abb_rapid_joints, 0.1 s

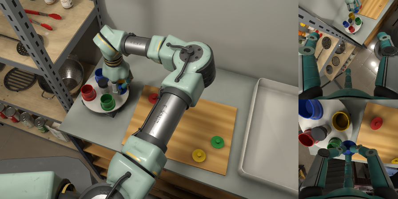R joints 100 38 -110 100 -111 90 -16, 509 -204 993, 0 0 -100, -66 -75 0, 10, tips 0 -14 146, 11 7 145, -11 6 146. L joints 89 49 -37 141 -118 113 -89, 374 135 1262, 46 -50 -73, -79 -60 -8, 142, tips 0 82 147, 71 -41 147, -71 -41 147. Torso joints 435. Base. Camera -30 -308 1784, 52 0 -86, -5 -100 -3
T_ROB_R: MoveAbsJ [99.5,38.2,-109.9,99.6,-111.1,89.5,-15.8], vmax, fine, tool0;
T_ROB_R: g_MoveTo 10.2;
T_ROB_R: Set_thumb [0.0,-13.6,145.7];
T_ROB_R: Set_index [11.5,6.5,145.2];
T_ROB_R: Set_middle [-10.7,6.5,145.5];
T_ROB_L: MoveAbsJ [88.6,49.1,-37.1,140.8,-117.7,113.3,-88.6], vmax, fine, tool0;
T_ROB_L: g_MoveTo 142.1;
T_ROB_L: Set_thumb [0.0,82.0,146.6];
T_ROB_L: Set_index [71.1,-41.0,146.5];
T_ROB_L: Set_middle [-71.1,-41.1,146.5];
Set_torso [434.9];
Set_base [0.0,0.0,0.0];

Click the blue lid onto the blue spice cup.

T_ROB_R: MoveAbsJ [99.1,27.1,-108.7,82.8,-107.5,91.8,-22.8], vmax, fine, tool0;
T_ROB_R: g_MoveTo 0.0;
T_ROB_R: Set_thumb [0.0,-5.4,141.9];
T_ROB_R: Set_index [1.3,0.8,139.6];
T_ROB_R: Set_middle [-0.7,-0.2,139.6];
T_ROB_L: MoveAbsJ [88.6,49.1,-37.0,140.8,-117.6,113.2,-88.6], vmax, fine, tool0;
Set_base [0.0,0.1,0.0];
